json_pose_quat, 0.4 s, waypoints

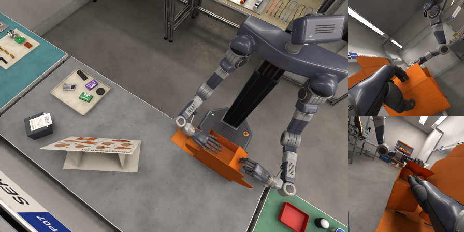R 457 -101 17, -18 46 -87, 12 89 45, 28, tips 51 105 74, 26 144 96, 4 154 102, -17 145 97, -40 124 83. L 486 127 91, 1 -78 -63, -1 63 -78, 54, tips 15 -12 124, 24 -81 125, 6 -81 125, -10 -40 66, -21 -39 60. Base. Camera 925 -119 1183, -39 -19 -90, -54 84 5
{"right": {"position": [0.457, -0.101, 0.017], "rotation": [0.102, -0.035, -0.966, -0.237], "gripper": 0.028, "thumb": [0.051, 0.105, 0.074], "index": [0.026, 0.144, 0.096], "middle": [0.004, 0.154, 0.102], "ring": [-0.017, 0.145, 0.097], "little": [-0.040, 0.124, 0.083]}, "left": {"position": [0.486, 0.127, 0.091], "rotation": [0.005, -0.006, 0.903, -0.430], "gripper": 0.054, "thumb": [0.015, -0.012, 0.124], "index": [0.024, -0.081, 0.125], "middle": [0.006, -0.081, 0.125], "ring": [-0.010, -0.040, 0.066], "little": [-0.021, -0.039, 0.060]}, "base": [0.000, 0.000, 0.000]}

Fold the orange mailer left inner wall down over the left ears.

{"right": {"position": [0.455, -0.101, 0.010], "rotation": [0.107, -0.036, -0.965, -0.237], "thumb": [0.049, 0.106, 0.074], "index": [0.027, 0.143, 0.097], "middle": [0.004, 0.153, 0.101]}, "left": {"position": [0.487, 0.109, 0.078], "rotation": [0.002, -0.009, 0.974, -0.225], "gripper": 0.056, "middle": [0.006, -0.082, 0.126]}}
